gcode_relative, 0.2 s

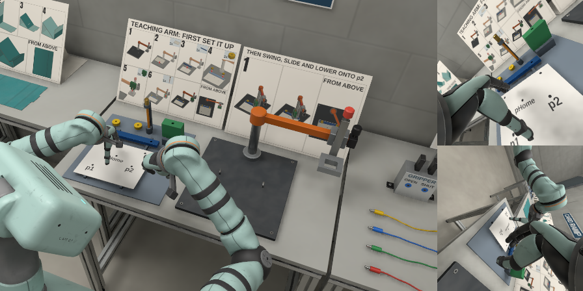R 524 -13 972, 40 -3 -92, 8 100 0, 31, tips 13 18 104, 17 62 106, 4 61 105. L 612 197 895, 0 0 -100, -96 -28 0, 81, tips 13 10 103, 18 -89 104, 3 -89 105. Base. Camera -83 -341 1753, 69 20 -70, 33 -94 6

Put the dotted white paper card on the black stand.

T1 G91 G1 X0.0 Y0.0 Z0.0 A0.0 B0.0 C0.0 S30.8
T2 G91 G1 X0.4 Y0.2 Z-0.3
